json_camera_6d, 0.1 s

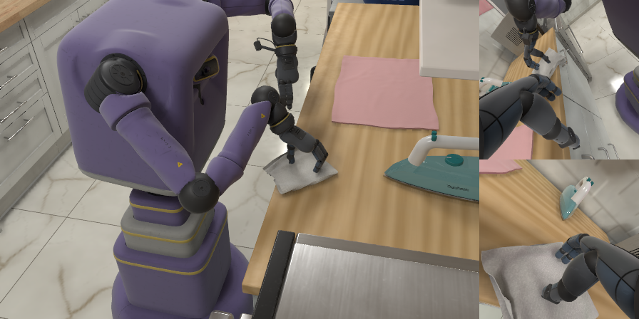R 169 8 1306, 6 79 61, 89 23 -40, 55, tips 17 5 105, 26 75 107, 7 75 107. L 130 -188 1491, 6 73 68, -10 -67 73, 75, tips 17 5 106, 26 -85 107, 7 -85 107. Camera 1730, -6 -79 -61
{"right": {"position": [0.169, 0.008, 1.306], "rotation": [0.457, -0.564, 0.688, 0.887, 0.234, -0.397], "gripper": 0.055, "thumb": [0.017, 0.005, 0.105], "index": [0.026, 0.075, 0.107], "middle": [0.007, 0.075, 0.107]}, "left": {"position": [0.130, -0.188, 1.491], "rotation": [-0.993, 0.115, -0.035, -0.103, -0.670, 0.735], "gripper": 0.075, "thumb": [0.017, 0.005, 0.106], "index": [0.026, -0.085, 0.107], "middle": [0.007, -0.085, 0.107]}}

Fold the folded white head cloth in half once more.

{"right": {"position": [0.170, 0.014, 1.310], "rotation": [0.457, -0.564, 0.688, 0.887, 0.234, -0.398], "gripper": 0.055, "thumb": [0.017, 0.005, 0.105], "index": [0.026, 0.076, 0.107], "middle": [0.007, 0.075, 0.107]}, "left": {"position": [0.130, -0.188, 1.491], "rotation": [-0.993, 0.115, -0.034, -0.103, -0.670, 0.735], "gripper": 0.075, "thumb": [0.017, 0.005, 0.106], "index": [0.026, -0.085, 0.106], "middle": [0.007, -0.085, 0.107]}}
